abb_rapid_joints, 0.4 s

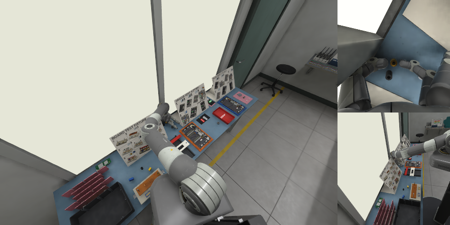R joints -27 110 -75 55 78 68 77, 755 -63 6, 12 -11 -99, -61 -80 2, 26, tips 0 -26 158, 30 125 157, 0 23 160, -30 124 157. Torso joints 995. Base. Camera 15 134 1061, 62 -19 -76, -29 -96 0
MoveAbsJ [-26.6,109.9,-75.0,54.8,78.1,67.8,76.9], vmax, fine, tool0;
g_MoveTo 26.4;
Set_thumb [0.0,-26.3,157.6];
Set_index [30.3,124.5,157.1];
Set_middle [0.0,23.4,160.2];
Set_ring [-30.3,124.4,156.8];
Set_torso [995.1];
Set_base [0.0,0.0,0.0];

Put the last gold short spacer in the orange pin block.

MoveAbsJ [-26.7,109.9,-74.9,54.8,78.2,67.7,76.9], vmax, fine, tool0;
g_MoveTo 16.6;
Set_thumb [0.0,-21.3,157.6];
Set_middle [0.0,18.4,160.2];
Set_ring [-30.3,124.4,156.7];
